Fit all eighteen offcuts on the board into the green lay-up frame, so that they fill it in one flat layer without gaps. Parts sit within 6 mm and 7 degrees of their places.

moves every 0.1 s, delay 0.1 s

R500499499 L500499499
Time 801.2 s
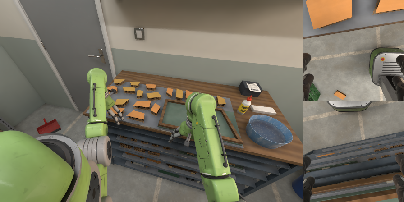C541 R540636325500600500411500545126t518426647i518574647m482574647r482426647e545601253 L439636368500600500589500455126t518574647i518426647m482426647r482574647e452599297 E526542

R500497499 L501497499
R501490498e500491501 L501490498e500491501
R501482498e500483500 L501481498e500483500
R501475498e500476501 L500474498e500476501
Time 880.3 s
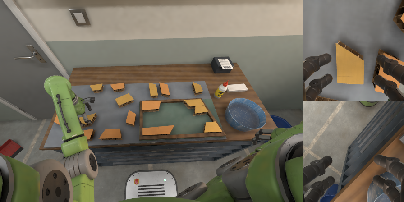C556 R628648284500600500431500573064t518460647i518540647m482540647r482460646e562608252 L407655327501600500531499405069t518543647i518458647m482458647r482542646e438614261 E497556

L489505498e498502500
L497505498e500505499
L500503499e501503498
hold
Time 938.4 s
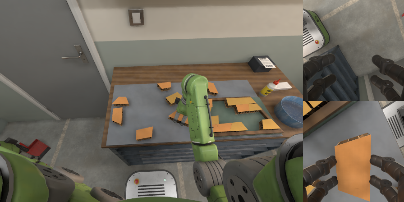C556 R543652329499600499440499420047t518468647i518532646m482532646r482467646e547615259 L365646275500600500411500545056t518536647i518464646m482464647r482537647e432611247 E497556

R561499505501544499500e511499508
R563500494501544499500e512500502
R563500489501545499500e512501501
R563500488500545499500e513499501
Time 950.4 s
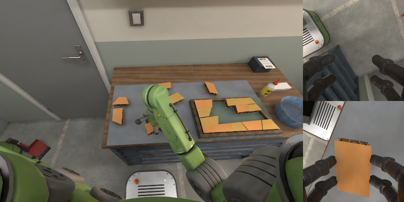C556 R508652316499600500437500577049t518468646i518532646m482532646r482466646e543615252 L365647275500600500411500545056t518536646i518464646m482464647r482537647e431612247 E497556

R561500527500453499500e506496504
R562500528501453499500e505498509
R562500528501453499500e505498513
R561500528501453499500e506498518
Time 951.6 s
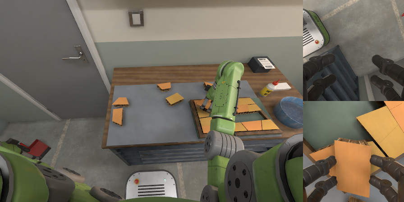C556 R585653346499600499460499408049t518468646i518532646m482532646r482466646e559605276 L365648274500600500411500545056t518536647i518464646m482464647r482537647e431613247 E497556

R552498517501462499500
R540498514502470499500
R525499509502481499500
R513499504501490499500
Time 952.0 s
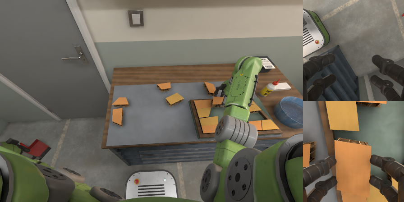C556 R602653352499600499504499400049t518468646i518532646m482532646r482466646e567600284 L365648274500600500411500545056t518536646i518464646m482464647r482537647e431613247 E497556

R504499501
hold
hold
hold
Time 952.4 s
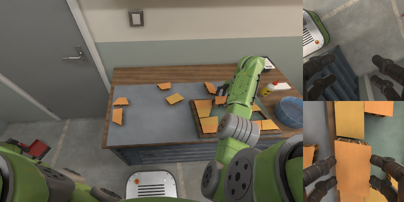C556 R604653353500600500507500400049t518468646i518532646m482532646r482466646e568600285 L365648274500600500411500545056t518536646i518464646m482464647r482537647e431613247 E497556

hold
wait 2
R499499499
hold
hold
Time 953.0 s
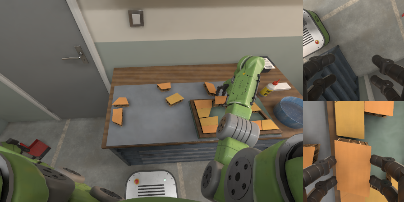C556 R603653353500600500507500400049t518468646i518532646m482532646r482466646e568600285 L365648274500600500411500545056t518536646i518464646m482464647r482537647e431613247 E497556

hold
R500502498500499500500
R500506497500498500500
R500513497
R500519498
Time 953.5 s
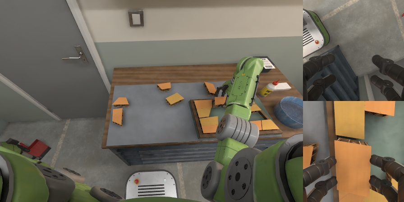C556 R603656352500600500509500400049t518468646i518532646m482532646r482466646e568601285 L365648274500600500411500545056t518536646i518464646m482464647r482537647e431613247 E497556

R500520499
R500517501
R501510503
R501504504t500507499i500490498m500490498r500509499
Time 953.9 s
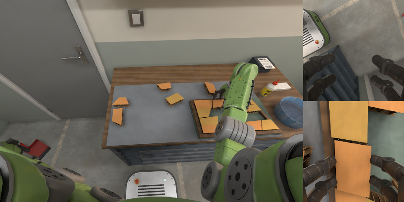C556 R603663353500600499509499400049t518468646i518532646m482532646r482466646e568605285 L365648274500600500411500545056t518536646i518464646m482464647r482537647e431613247 E497556

R501500503t500502500i500496500m500497500r500503500
Rt500499500i500501500m500501500r500499500
Ri500501500m500501500r500499500
Rt500498500i500502500m500501500r500498500
Rt500497500i500502500m500502500r500498500
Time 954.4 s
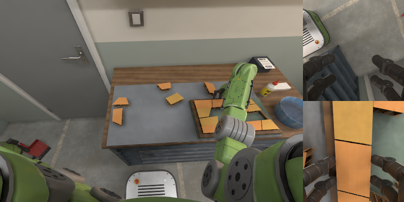C556 R604663354500600500509500400052t518466647i518534647m482534646r482465647e568605286 L365648274500600500411500545056t518536646i518464646m482464647r482537647e431613247 E497556

Rt500495500i500505500m500504500r500496500
Ri500504500m500505500r500497500
Rm500503500
hold
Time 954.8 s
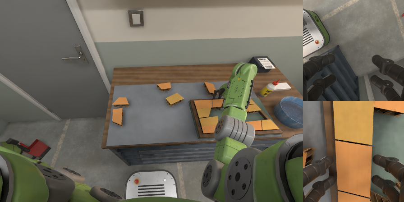C556 R604663354500600500509500400062t518461647i518539647m482539646r482461647e568605286 L365648274500600500411500545056t518536646i518464646m482464647r482537647e431613247 E497556

hold
R500500499
hold
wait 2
R500494499
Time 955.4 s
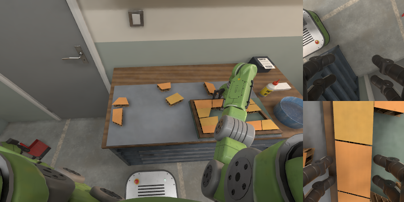C556 R604663354500600500509500400062t518461647i518539647m482539646r482461646e568605286 L365648274500600500411500545056t518536646i518464646m482464647r482537647e431613247 E497556

R499488499t500498500i500502500m500502500r500498500
R498484499
R495485499
R487490499
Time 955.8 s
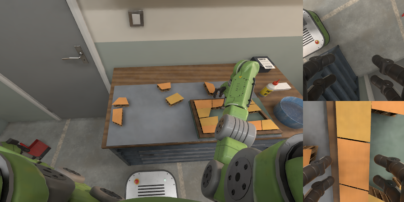C556 R603659354500600500509500400064t518460647i518540647m482540646r482460646e568603286 L365648274500600500411500545056t518536646i518464646m482464647r482537647e431613247 E497556

R476496500
R461499501500501500500
R448499501
R440500501
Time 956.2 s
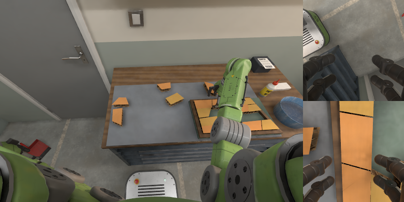C556 R588657355501600500508500400065t518459647i518540647m482540646r482460646e561604283 L365648274500600500411500545056t518536646i518464646m482464647r482537647e431613247 E497556

R437500501500501501500
R436500502
R437499502500501501500
R437499502
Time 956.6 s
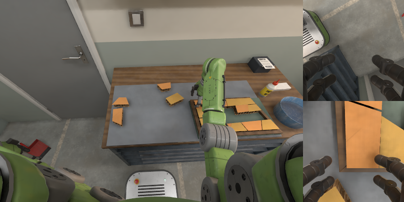C556 R565657356501600500507500400065t518459647i518540647m482540646r482460646e554606281 L365648274500600500411500545056t518536646i518464646m482464647r482537647e431613247 E497556

R436500502500501501500
R437500502
R437499502500501501500
R437499501500501501500
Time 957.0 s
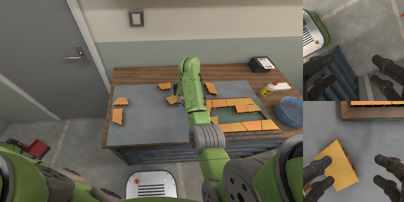C556 R538657357501600500506500400065t518459647i518540647m482540646r482460646e545608281 L365648274500600500411500545056t518536647i518464646m482464647r482537647e431613247 E497556

R436500501500501501500
R437500502500501501500
R437499502
R437499502500501501500
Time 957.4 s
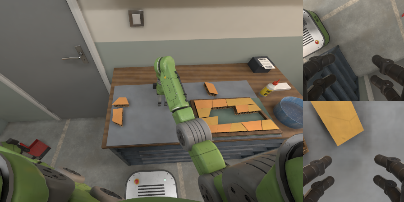C556 R511657359501600500504500400065t518459647i518540647m482540646r482460646e535608286 L365648274500600500411500545056t518536646i518464646m482464647r482537647e432613247 E497556

R437499502
R437499502501501501500
R437499502
R438499502501501501500e465481515 Le500501500
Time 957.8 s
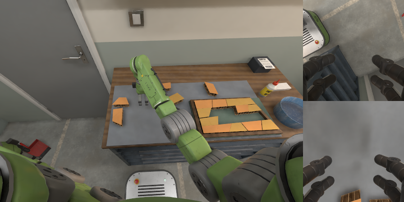C556 R481657360501600499503499400065t518459647i518540647m482540646r482460646e518604294 L365648274500600500411500545056t518536646i518464646m482464647r482537647e432613247 E497556

R440498502
R446498502501501502500
R455499502
R469501501
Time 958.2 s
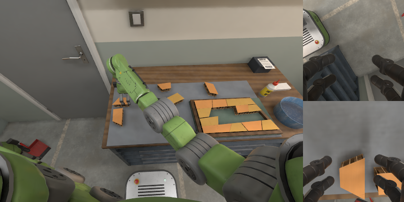C556 R460657361501600499501499400065t518459647i518540647m482540646r482460646e507597299 L365648274500600500411500545056t518536647i518464646m482464647r482537647e432613247 E497556

R482503501
R493505501
R500504500
R502503500
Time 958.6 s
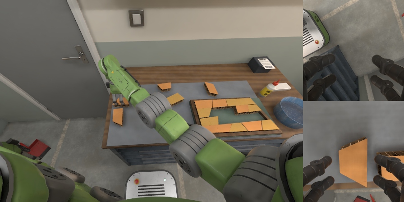C556 R452659361500600500501500400065t518459647i518540647m482540646r482460646e501593301 L365648274500600500411500545056t518536646i518464646m482464647r482537647e432613247 E497556

hold
hold
hold
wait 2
R503498498
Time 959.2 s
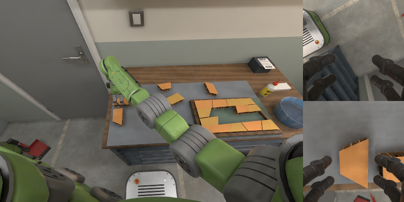C556 R452660362500600500501500400065t518459647i518540647m482540646r482460646e501593301 L365648274500600500411500545056t518536646i518464646m482464647r482537647e432613247 E497556

hold
hold
hold
R502503499
R502508498
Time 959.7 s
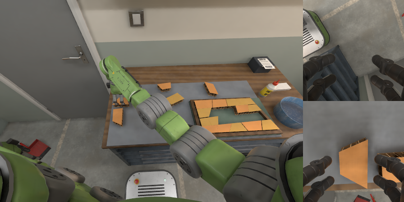C556 R453660361500600500501500400065t518459647i518540647m482540646r482460646e501594301 L365648274500600500411500545056t518536646i518464646m482464647r482537647e432613247 E497556

R502512498
R501514498t500503500i500497500m500497500r500503500
R501511499i500496500m500496500r500504500
R501507499t500507499i500490499m500490499r500510499
